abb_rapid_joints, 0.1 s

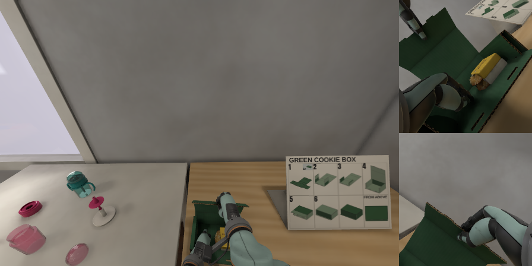R joints 36 24 -52 133 9 -102 98, 443 -15 956, 57 24 -79, 81 1 58, 0, tips 12 33 104, 18 41 105, 3 43 105. L joints 22 26 -63 114 -18 -77 94, 407 21 771, 50 -11 -86, -84 18 -51, 0, tips 11 -42 102, 18 -40 105, 3 -43 104. Torso joints 231. Base. Camera 158 11 1382, 87 11 -48, 12 -99 -2
T_ROB_R: MoveAbsJ [35.9,23.9,-51.7,133.2,8.6,-102.0,97.5], vmax, fine, tool0;
T_ROB_R: g_MoveTo 0.0;
T_ROB_R: Set_thumb [12.0,32.7,103.9];
T_ROB_R: Set_index [17.6,41.3,105.1];
T_ROB_R: Set_middle [2.8,42.6,104.6];
T_ROB_L: MoveAbsJ [21.7,26.1,-63.4,114.1,-17.7,-77.1,94.4], vmax, fine, tool0;
T_ROB_L: g_MoveTo 0.0;
T_ROB_L: Set_thumb [11.0,-42.2,101.5];
T_ROB_L: Set_index [17.7,-40.1,104.8];
T_ROB_L: Set_middle [3.1,-42.7,103.7];
Set_torso [230.8];
Set_base [0.0,0.0,0.0];

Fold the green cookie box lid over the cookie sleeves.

T_ROB_R: MoveAbsJ [33.7,24.7,-57.2,136.0,0.1,-102.2,99.6], vmax, fine, tool0;
T_ROB_R: Set_thumb [18.8,69.4,79.0];
T_ROB_R: Set_index [14.5,13.6,86.5];
T_ROB_R: Set_middle [4.1,29.3,95.6];
T_ROB_L: MoveAbsJ [22.0,26.1,-63.6,112.7,-17.6,-76.1,94.8], vmax, fine, tool0;
T_ROB_L: g_MoveTo 0.1;
T_ROB_L: Set_thumb [13.0,-40.6,102.4];
T_ROB_L: Set_index [16.9,-35.5,102.9];
T_ROB_L: Set_middle [3.3,-42.9,104.7];
Set_base [0.0,0.1,0.0];
